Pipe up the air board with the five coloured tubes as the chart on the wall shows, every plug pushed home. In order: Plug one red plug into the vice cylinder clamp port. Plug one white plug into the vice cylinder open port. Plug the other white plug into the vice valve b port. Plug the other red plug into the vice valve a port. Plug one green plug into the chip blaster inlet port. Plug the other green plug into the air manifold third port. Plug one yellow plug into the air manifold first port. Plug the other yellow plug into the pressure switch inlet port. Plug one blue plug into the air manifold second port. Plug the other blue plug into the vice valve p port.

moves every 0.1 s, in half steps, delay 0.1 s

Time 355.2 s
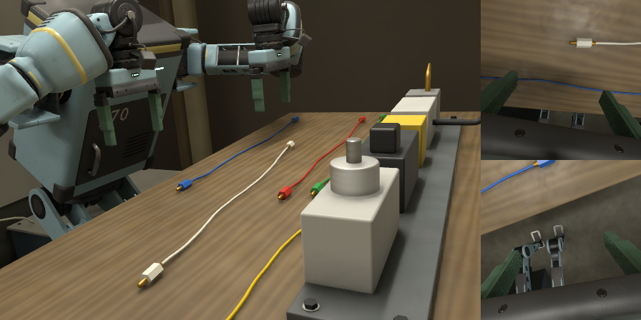C516 R443543459500600500444500417110e392522412 L512543511500600500444500417110e528521579

hold
B502498501
B508492505
B516485509
B523478513
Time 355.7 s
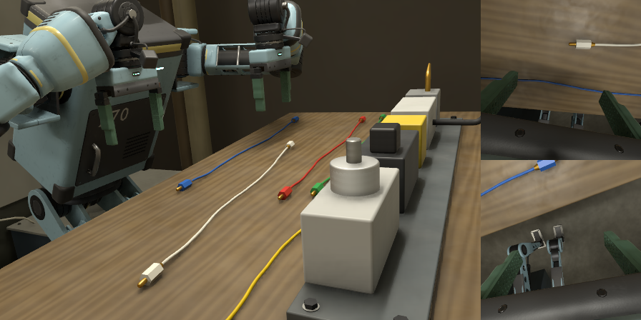C516 R445543456500600499445499416110e395522407 L514543509500600500445500416110e528521577

B528473516
B532470519
B534468520
B534468520
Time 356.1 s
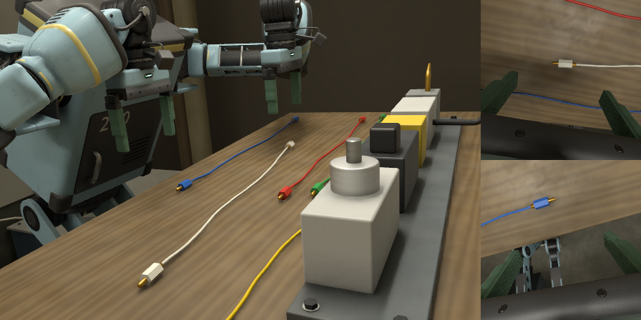C516 R455543440500600500450500413110e407522390 L521543497500600500450500413110e531521566

B532470519
B528474516
B522479513
B515486509
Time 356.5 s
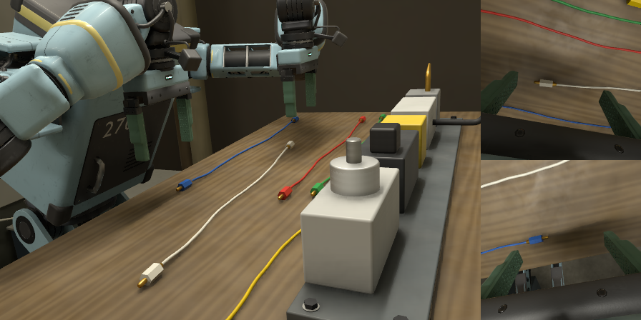C516 R465543426500600500454500411110e419522374 L528543486500600500454500411110e535521556

B507493504
hold
hold
hold
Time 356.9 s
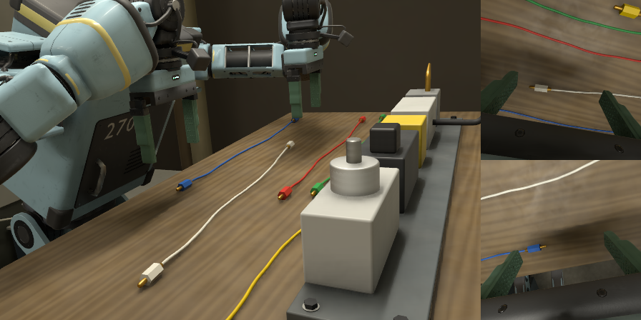C516 R466543425500600500455500411110e421522372 L528543485500600500455500411110e535521555

hold
hold
hold
hold
R504498500499500497500 L503500503498500499460
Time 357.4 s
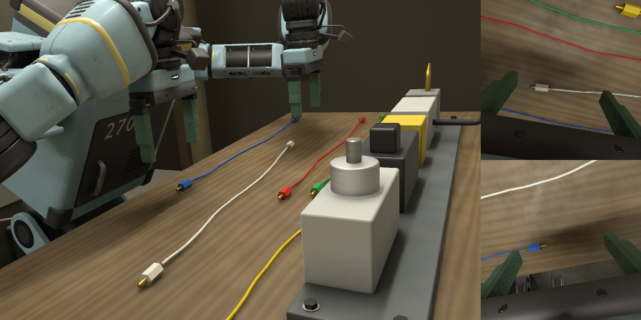C516 R466543424500600500455500411110e421522372 L528543485500600500455500411110e535521555

R510494497498500495500e499484497 L509500506499500497460e502486516
R519488495496498490500e495470496 L514498512498502495460e504474527
R526482493492496484500e497464497 L520496519495502491460e504470538
R535478495489496478500e500462500 L529498525494504487460e502470548
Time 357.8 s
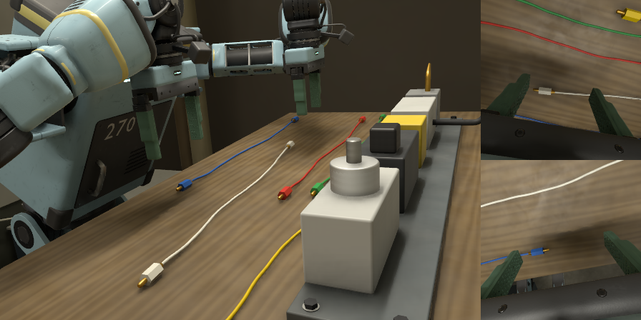C516 R470541423507600496456500410110e421517371 L531543487504600498454500411066e536516560

R543474496488496476500e502462501 L536498529493504486465e500470554
R546472493489496474500e499460502 L536496529493504486500e497470555
R546474493487494473500e496464500 L536496529493504486500e495474554
R546472493487494473500e497466501 L536494529491504485500e493476555
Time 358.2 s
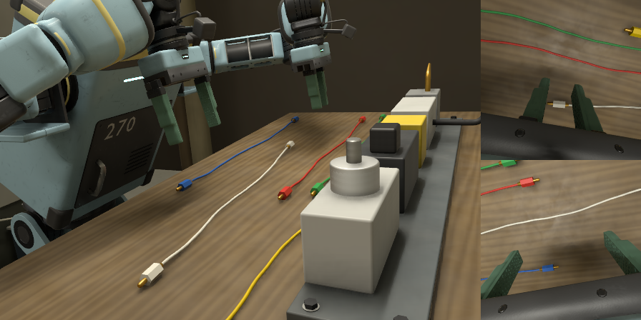C516 R479535422526596488459500409110e421509371 L539542493515599492451500413031e535510572

R548470493488496471500 L537496532491504485500
R548468493488496471500 L539498533491502485500
R548468493488494471500 L539496531491504485500
R546468493490494472500 L539496533493504484500
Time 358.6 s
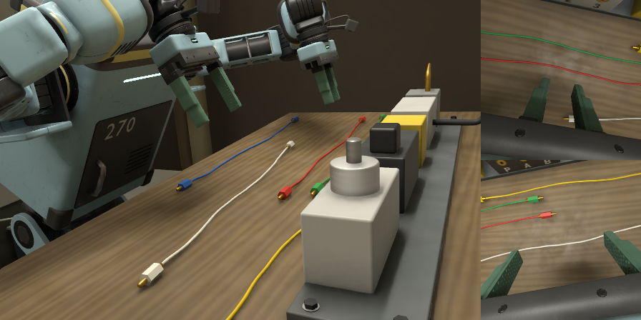C516 R488529421543588482462499407110e421506372 L546542499524596486449500414031e534509580

R544468492490496472500 L539496533493504484500
R544468492490496472500 L537498532491504485500
R543466494490494472500 L537498532490504487500
R545466495490494472500e498496499 L535496531491502485500
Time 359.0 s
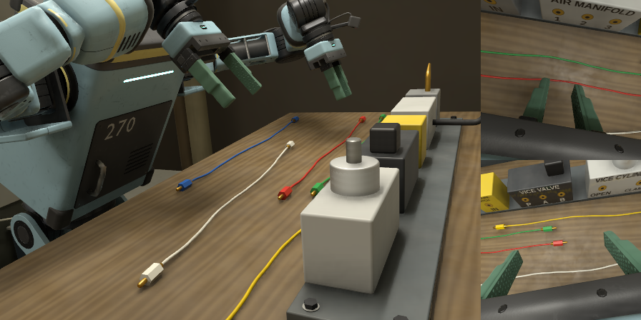C516 R499521419563574477466500406110e422506372 L555541508534591478446500416031e530512594

R546468493490496470500 L536494529491502485500
R544468492490496470500e506514500 L536494528491504485500
R543468496490496472500 L536494528491504485500e479502541
R536472495492496477500 L531496525494504489500
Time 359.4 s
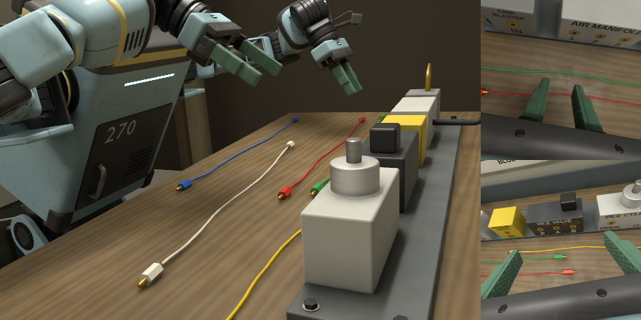C516 R509515418578557474469499405110e423507372 L563540514543585471444500417031e526514603

R529476497495496481500 L524492520493502491500
R519488497497498486500 L514500512496502494500
R512492498497498490500 L510498506497502497500
R507496499
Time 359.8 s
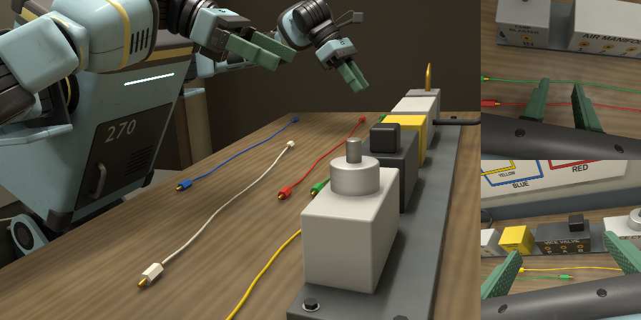C516 R514511417584547475471500404110e424508372 L567539517547582467443500418031e523514607

hold
hold
hold
R499510497500502504460
R499522493503504510460
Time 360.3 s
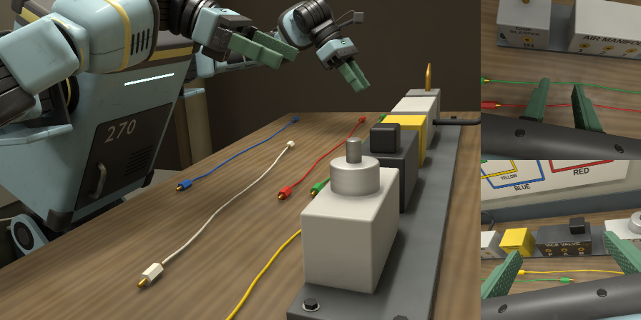C516 R514511417584548474471500404103e424508372 L567539517547582467443500418031e523514607

R501542487506506517460
R501556481507508525460
R501562477509510525460
R501562477511510526470
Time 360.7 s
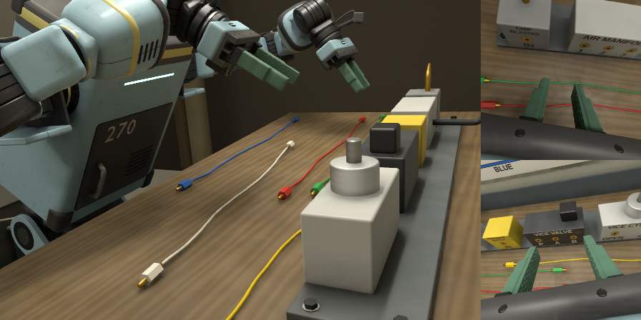C516 R514522413574562473465500406046e425511373 L567539517547582467443500418031e523514607

R500560478511510526500e507506503
R497558480511510526500
R497558480511510526500
R499556480511510526500
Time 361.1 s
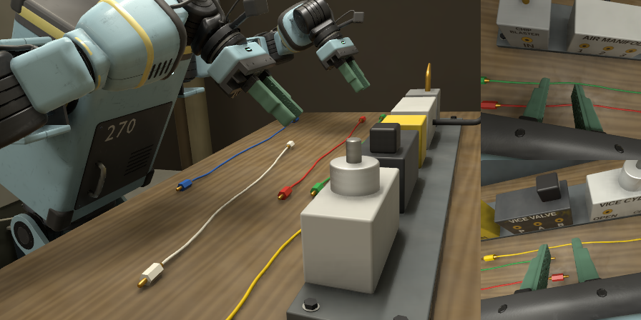C516 R514535409558577474459500409030e427513373 L567539517547582467443500418031e523514607

R500542485508506518500
R499528491506504511500
R500514496
R500504500501502503500
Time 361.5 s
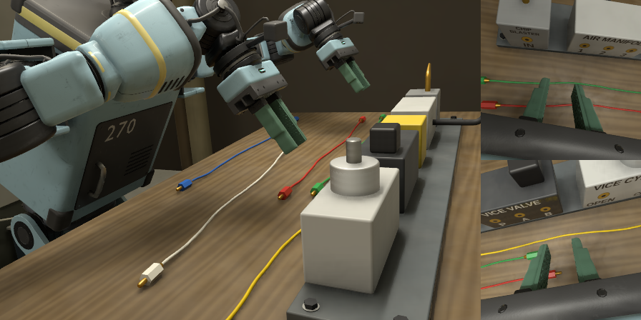C516 R514542406549584476455500411030e428515374 L567539517547582467443500418031e523514607

R500500500
hold
R500500500500500500504
hold
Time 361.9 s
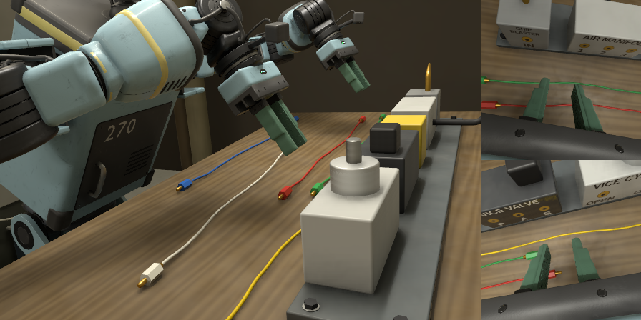C516 R514542406548584475455500411032e429515374 L567539517547582467443500418031e523514607

R499502502500504500500
R499504502501508503500
R499504504501512503500
R497504503503518503500
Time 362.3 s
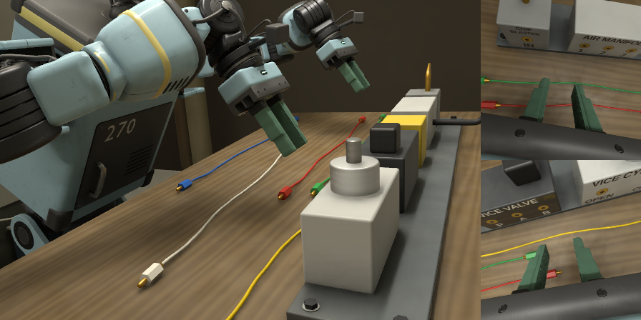C516 R514543407546585473450500413034e430515375 L567539517547582467443500418031e523514607

R496506505502522505500
R496508505502526505500
R495508507504528506500e525494512
R495508507506530507500
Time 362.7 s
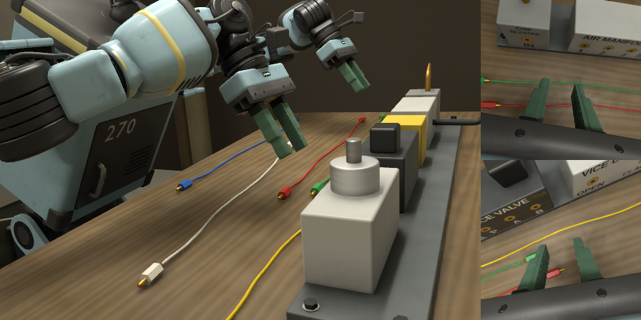C516 R513544408537587468435500424034e435515377 L567539517547582467443500418031e523514607

R497508507506530507500e524484514
R496508509505530504500e521474513
R496510509505530504500e519472512
R496510509507530505500e516474513 Le499498502
